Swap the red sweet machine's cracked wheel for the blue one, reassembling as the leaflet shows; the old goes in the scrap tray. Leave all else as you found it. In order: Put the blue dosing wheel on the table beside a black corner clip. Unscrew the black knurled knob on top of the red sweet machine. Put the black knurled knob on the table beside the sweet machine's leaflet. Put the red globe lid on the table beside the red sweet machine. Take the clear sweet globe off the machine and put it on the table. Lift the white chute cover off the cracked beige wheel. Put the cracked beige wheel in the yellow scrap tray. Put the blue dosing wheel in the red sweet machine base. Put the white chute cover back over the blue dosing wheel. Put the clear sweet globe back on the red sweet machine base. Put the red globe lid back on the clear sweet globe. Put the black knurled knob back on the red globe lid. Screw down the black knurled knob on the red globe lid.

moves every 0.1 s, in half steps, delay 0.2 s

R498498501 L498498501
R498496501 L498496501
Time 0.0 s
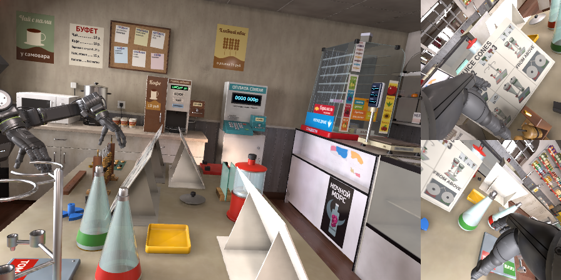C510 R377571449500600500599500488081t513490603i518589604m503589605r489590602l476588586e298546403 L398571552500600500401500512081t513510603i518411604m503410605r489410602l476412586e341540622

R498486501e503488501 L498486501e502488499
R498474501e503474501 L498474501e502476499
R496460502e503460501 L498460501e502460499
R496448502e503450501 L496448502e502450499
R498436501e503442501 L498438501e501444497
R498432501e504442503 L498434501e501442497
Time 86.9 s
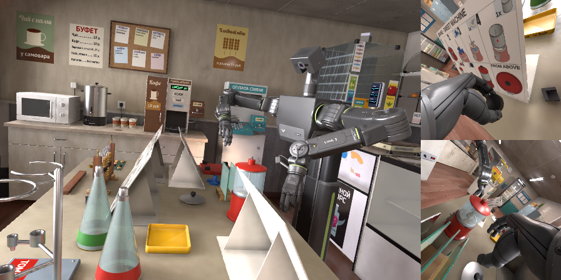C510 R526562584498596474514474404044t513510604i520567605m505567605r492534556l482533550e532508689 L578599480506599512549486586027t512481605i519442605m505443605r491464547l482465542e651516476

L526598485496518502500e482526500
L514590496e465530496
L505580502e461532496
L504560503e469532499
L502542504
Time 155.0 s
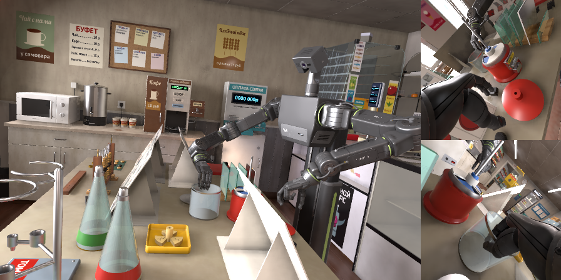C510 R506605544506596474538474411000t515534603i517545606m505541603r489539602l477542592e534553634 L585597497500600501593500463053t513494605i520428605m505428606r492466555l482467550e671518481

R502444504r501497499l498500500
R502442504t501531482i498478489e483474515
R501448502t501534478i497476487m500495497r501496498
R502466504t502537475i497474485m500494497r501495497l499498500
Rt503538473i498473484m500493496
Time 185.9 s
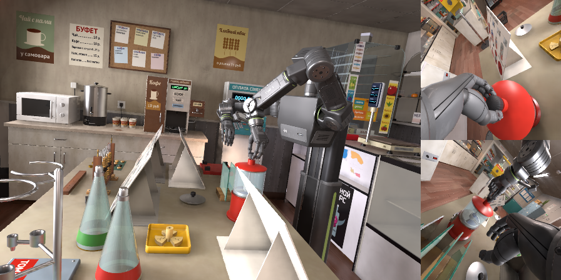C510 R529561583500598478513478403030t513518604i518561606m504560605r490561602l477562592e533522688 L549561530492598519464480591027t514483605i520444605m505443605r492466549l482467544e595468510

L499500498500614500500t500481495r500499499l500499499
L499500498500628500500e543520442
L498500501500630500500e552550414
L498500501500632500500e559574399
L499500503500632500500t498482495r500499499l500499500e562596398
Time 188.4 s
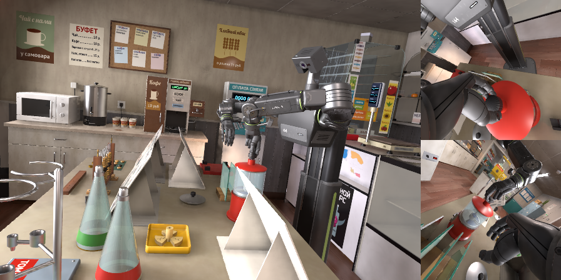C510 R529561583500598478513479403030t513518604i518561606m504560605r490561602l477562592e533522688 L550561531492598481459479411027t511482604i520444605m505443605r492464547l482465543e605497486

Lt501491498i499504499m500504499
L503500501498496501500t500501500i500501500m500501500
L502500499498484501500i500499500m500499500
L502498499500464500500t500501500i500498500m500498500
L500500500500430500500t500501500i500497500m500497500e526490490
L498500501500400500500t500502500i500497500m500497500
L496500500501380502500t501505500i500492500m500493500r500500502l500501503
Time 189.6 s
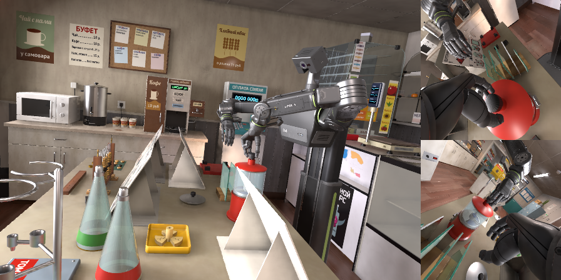C510 R529561583500598478513479403030t513518604i518561606m504560605r490561602l477562592e533522688 L549561531513598482557478421044t512489604i520432605m505432605r492466551l482467547e617492482

L498498496501368502500l500500501
L498498496501368502500r500500502
L500498496499368503500r500500502l501501502
L500498496499368503500
L502498495499368503500e443468538
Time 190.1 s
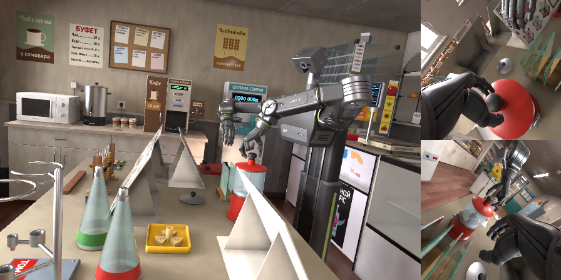C510 R529561583500598478513479403030t513518604i518561606m504560605r490561602l477562592e533522688 L549561531522598501597478505043t512489604i520432605m506433605r492466555l482466549e616489484

L505500496498370501500e435450555
L507500497497370499500e432428576
L508498498497368499500e433424589
L508496498497368499500e439430591
L508496498497370499500e447440589
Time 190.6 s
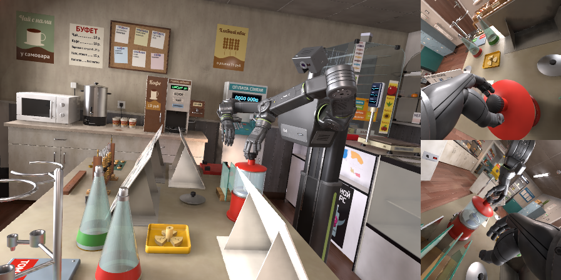C510 R529561583500598479513479403030t513518604i518561606m504560605r490561602l477562592e533522688 L549561530510598519550478584043t512489604i520432605m506433605r492466556l482467550e603478495

L508498498497382499500e456458576
L508498498499400498500e465468567
L506498499499434498500e479480545
hold
L503498501
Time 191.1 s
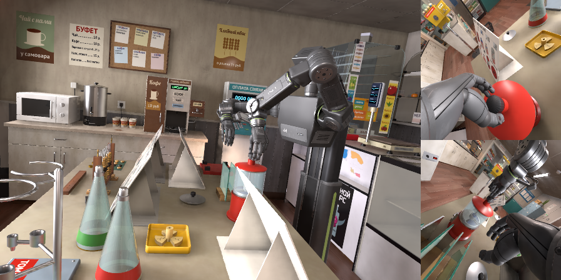C510 R529561583500598478513479403030t513518604i518561606m504560605r490561602l477562592e533522688 L550561530492598519466479592043t512489604i520432605m506433605r492466556l482467550e595468511

L503498501500498500500
hold
hold
Lt500497500i500503500m500502500
L504500498t500492500i500508500m500508500
Lt500488500i500512500m500512500
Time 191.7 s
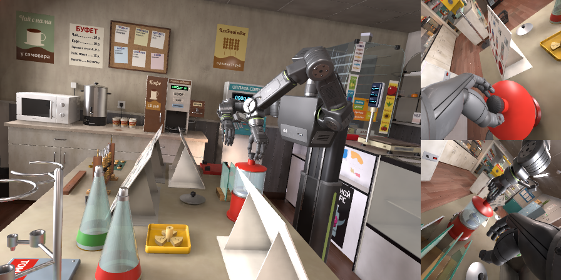C510 R529561583500598478513479403030t513518604i518561606m504560605r490561602l477562592e533522688 L550561530491598519459479589042t512488604i520433605m506433605r492466556l482467550e594467512

Lt500498500i500511500m500512500
Lt500502500i500511500m500511500
L504500498500504500500t501494499i499499500m499500499r500500499
L500500500500520500500t501484497i499500499m499501498r500500498l500500498
L498500501500540500500t502476494i499502498m499503497r500500497
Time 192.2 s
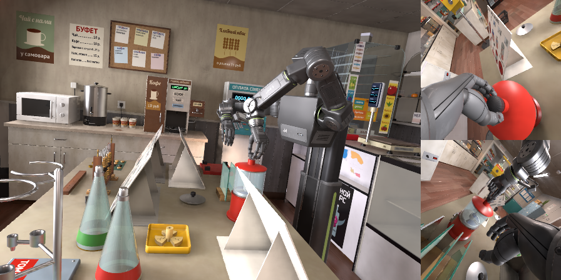C510 R529561583500598478513479403030t513518604i518561606m504560605r490561602l477562592e533522688 L550561530491598519459479589030t512487605i521445606m506445606r492466556l482467550e595467512

L499500498500572500500t501479495i499505498m500505498
L498500496500602500500t501480495i499508498m500508497r500500498l501500498
L498500496500622500500t500481496r500500498e539516446
L497500499500630500500r500500498l501500498e548538422
L498500501500630500500r500500498l500500498e554562404
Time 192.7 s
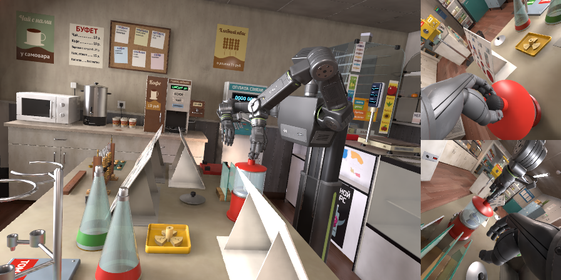C510 R529561583500598478513478403030t513518604i518561606m504560605r490561602l477562592e533522688 L549561530503598520513479597027t514483604i520443605m505444604r492466552l483467547e599468507

L499500503501630502500e562586396
L499500503501630502500t499481495r499500498l500500498e566600401
L502500504501632502500e566598418
L502500504501632502500t498481495r500499498l500499499
L502500504501632502500
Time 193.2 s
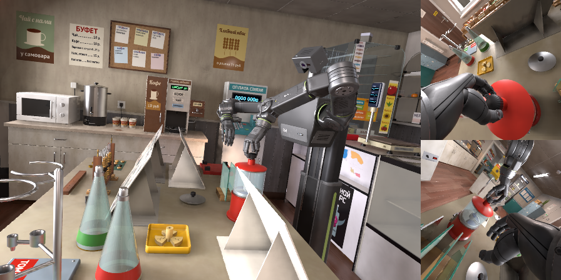C510 R529561583500598478513479403030t513518604i518561606m504560605r490561602l477562592e534522688 L549561531520598509588478542027t514482605i520443605m505443605r492466549l482467545e611485487

L504500505501630502500
L504500505501630502500
L506500504501630502500i499509498r499499499l500499499
L506500504501632502500e489532494
L507500501503632501500
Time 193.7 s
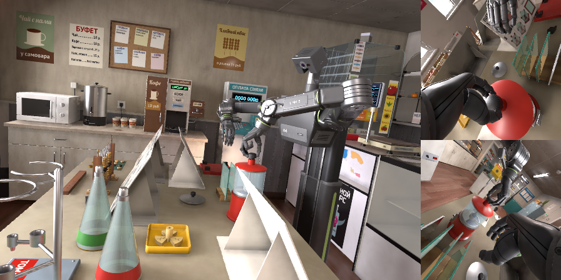C510 R529561583500598478513479403030t513518604i518561606m504560605r490561602l477562592e533522688 L549561531518598488584478450027t512482604i520442605m505442605r492465548l482466544e618494481

L507500501502632499500
L509500500502632499500e453522513
L509500500502630499500e447514518
L509500500502618499500e447504523
L506500499500600500500e450492526
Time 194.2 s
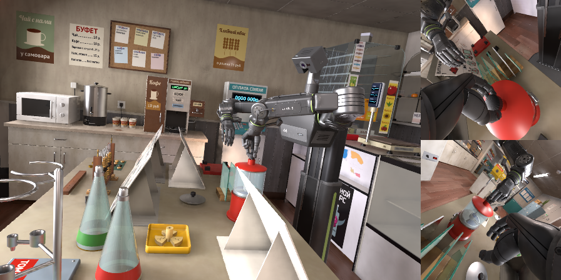C510 R529561583500598478513479403030t513518604i518561606m504560605r490561602l477562592e533522688 L550561531500598479504479402027t511481604i520443605m505442605r491464547l482465543e611499482

L506500499500564500500t502483496m500510497r500499499
L504500500499532498500
hold
hold
L504500500498500501500
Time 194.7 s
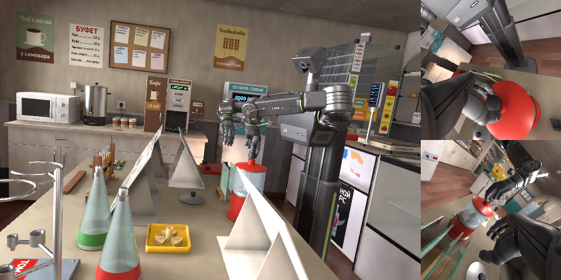C510 R529561583500598478513479403030t513518604i518561606m504560605r490561602l477562592e534522688 L550561531492598481459480411027t511482605i520443605m505443605r491464547l482465543e605498485

hold
hold
Lt501486497i499506498m500506498
L504500498500496500500t500495499i500502499m500502499
L502500499500482500500t500501500i500499500m500499500
L502500499500464500500t500501500i500498500m500499500e512490497
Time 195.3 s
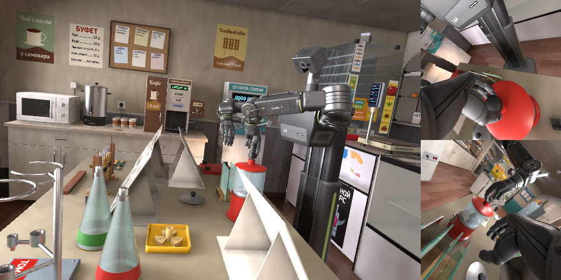C510 R529561583500598478513479403030t513518604i518561606m504560605r490561602l477562592e534522688 L550561531491598481459479411027t511483605i520444605m505443605r491464547l482465543e605498485

L500498500500430500500t501501500i500498500m500498500
L498498501499400503500t501502500i500497500m500498500
L496498500501378502500t501505500i500493500m500495500r500501501l500500501e550478483
L496498500501372502500i499492500m500493500l501502502
L497498499501370502500t501503500m501494500r500502505l500501504e540474492
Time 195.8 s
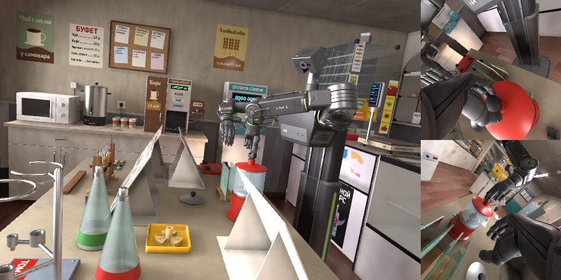C510 R529561583500598478513479403030t513518604i518561606m504560605r490561602l477562592e533522688 L550561531501598478503478402034t511486605i521440605m505438605r491464547l482465543e611495483

L497498499501370502500m501497500r500501503l500501503e534484493
L497498499501370502500t501500500r500502504e522488496
L497498499502370504500r500501503l500500501e510498498
L498498496501370502500l500500501
L498498496501368502500r500500502l501500501
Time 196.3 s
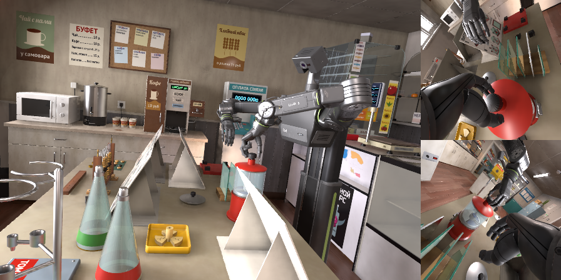C510 R529561583500598478513479403030t513518604i518561606m504560605r490561602l477562592e533522688 L549561531520598490588478458044t512489605i520433605m506432605r492467553l482467547e618491482

L500498496499368503500l501500501
L500498496499368503500r500500501l500500501e451476527
L502498495499368503500r500499501l500500501e443466538
L505498496498370501500l500500501e434444557
L505498497497370499500e432426576
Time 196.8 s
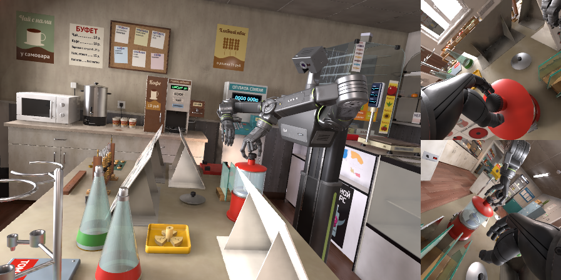C510 R529561583500598478513479403030t513518604i518561606m504560605r490561602l477562592e533522688 L549561530518598512583479551044t513489605i520433605m506432605r492467555l482467549e611487486

L507498497497368499500l500500501e433420589
L507496497497368499500e441430590
L508496498497370499500e447446585
L509498500497382499500e456458576
L507498501499400498500e465470563
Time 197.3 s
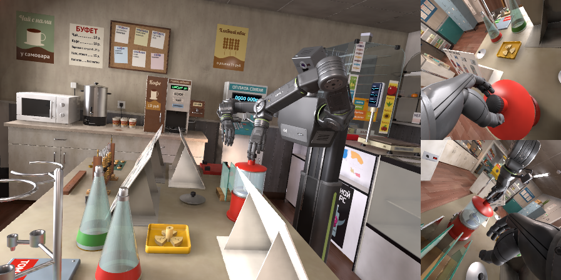C510 R529561583500598478513479403030t513518604i518561606m504560605r490561602l477562592e533522688 L549561530502598521513478597044t513489605i520433605m506432605r492466555l482467550e599473502

L504498500499434498500l501500500
L504498500
hold
hold
L503498501500500500500
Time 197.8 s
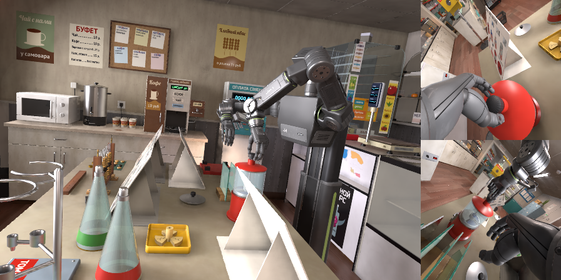C510 R529561583500598478513479403030t513518604i518561606m504560605r490561602l477562592e534522688 L550561530491598519459479589044t513489605i520433605m506432605r492466555l482467550e594469510

Lt500497500i500503500m500502500
Lt500491500i500508500m500508500
Lt500488500i500512500m500511500
L504500498t500491500i500511500m500511500
Lt500502499i500511500m500511500
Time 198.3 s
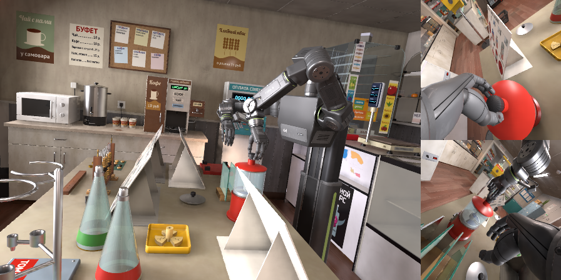C510 R529561583500598478513479403030t513518604i518561606m504560605r490561602l477562592e533522688 L550561530491598519459479589032t512484605i520440605m506439605r492466555l482467550e594469511

L503500496500502500500t501493498i500501499m500500499
L502500499500504500500t501484496i499502498m499501498r500500498l500500498
L501500502500518500500t502476494i499503498m499502497
L502498499500538500500t502478495m500504498r500500498
L500498496500572500500i499507498m500506498r500500498l501500498
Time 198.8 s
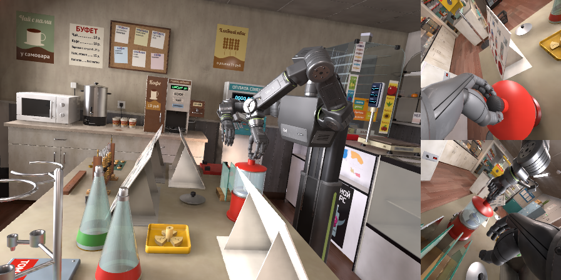C510 R529561583500598478513479403030t513518604i518561606m504560605r490561602l477562592e533522688 L550561531492598519462480590028t513483604i520443605m505443604r492466554l482467548e594469510

L500500496500602500500t500482496i499508498m500507498r500500498e528494476
L498500496500622500500r500500498l501500498e539508455
L497500499500630500500r500500498l500500498e549534426
L498500501500632500500e557564405
L498500501501632502500r500500498l500500498e563582400
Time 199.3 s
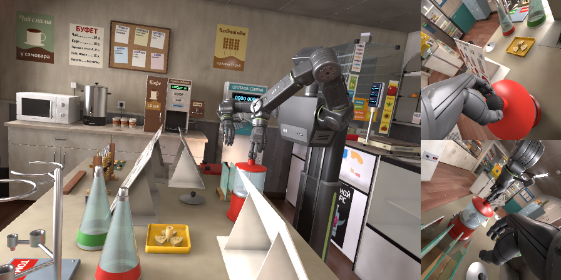C510 R529561583500598478513478403030t513518604i518561606m504560605r490561602l477562592e533522688 L549561531507598519532479593027t514482604i520443605m505443604r492466551l483467546e601470503

L499500503501630502500e566594405
L501500502501630502500
L502500504501630502500t499481495r500499498l500499499
L502500504501632502500
L504500505501632502500
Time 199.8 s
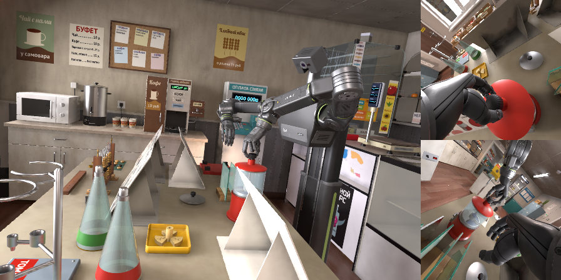C510 R529561583500598478513479403030t513518604i518561606m504560605r490561602l477562592e534522688 L549561531521598502597479515027t514482604i520442605m505442604r492466548l482466543e614486485

L504500505503630501500
L506500504502630499500
L506500504502630499500t499483496i499509498r499499499l500499500
L506500504503632501500e475536498
L508500503503632501500
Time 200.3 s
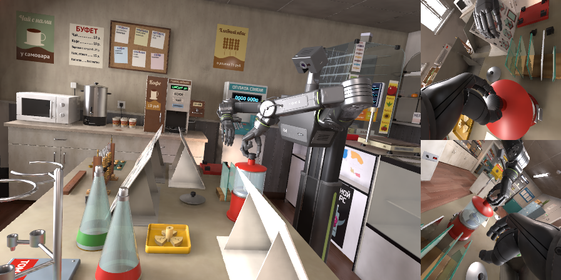C510 R529561583500598478513479403030t513518604i518561606m504560605r490561602l477562592e533522688 L549561531516598485572478435027t513481604i520442605m505442604r492465547l482466543e617494481

L509500500503632501500e456528510
L509500500502630499500e445516519
L509500500500618500500e445506524
L507500501500600500500e452494525
L506500499500564500500t502483495r500499500
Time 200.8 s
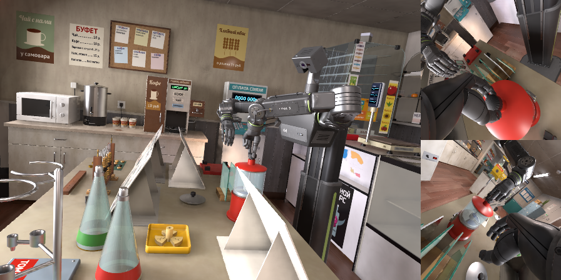C510 R529561583500598478513479403030t513518604i518561606m504560605r490561602l477562592e533522688 L550561531497598479486479403027t511481604i520443605m505441605r491464547l482465543e609498483

L504500500499532498500
hold
hold
Lt503481495i499507498
Lt502486497i499505499m500505499
